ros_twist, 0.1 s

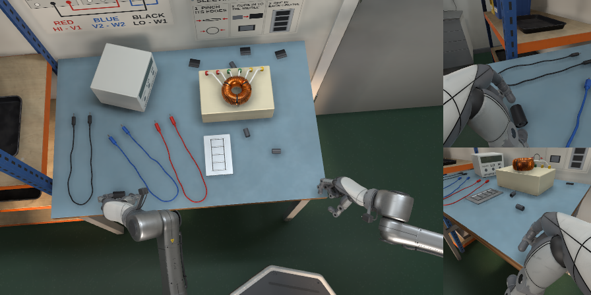R 457 20 32, -34 47 -82, 81 59 0, 27, tips 15 21 122, 17 81 123, 7 47 80, -11 43 71. L 367 658 33, 52 11 -85, 20 -98 -1, 30, tips 14 -19 122, 16 -83 123, 7 -47 80, -11 -44 71. Base. Camera 165 269 1382, 29 7 -95, 18 -98 -2

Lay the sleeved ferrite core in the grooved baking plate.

right_twist: {linear: {x: 0.000, y: 0.000, z: 0.000}, angular: {x: 0.00, y: 0.00, z: 0.00}}
right_gripper: {position: 0.027}
right_thumb: {thumb_x: 0.000, thumb_y: 0.000, thumb_z: 0.000}
right_index: {index_x: 0.000, index_y: 0.000, index_z: 0.000}
right_middle: {middle_x: 0.000, middle_y: 0.000, middle_z: 0.000}
right_ring: {ring_x: 0.000, ring_y: 0.000, ring_z: 0.000}
left_twist: {linear: {x: -0.056, y: -0.010, z: 0.008}, angular: {x: 0.00, y: 0.00, z: 0.00}}
left_gripper: {position: 0.030}
left_thumb: {thumb_x: 0.000, thumb_y: 0.000, thumb_z: 0.000}
left_index: {index_x: 0.000, index_y: 0.000, index_z: 0.000}
left_middle: {middle_x: 0.000, middle_y: 0.000, middle_z: 0.000}
left_ring: {ring_x: 0.000, ring_y: 0.000, ring_z: 0.000}
cmd_vel: {linear: {x: 0.000, y: 0.000}, angular: {z: 0.00}}
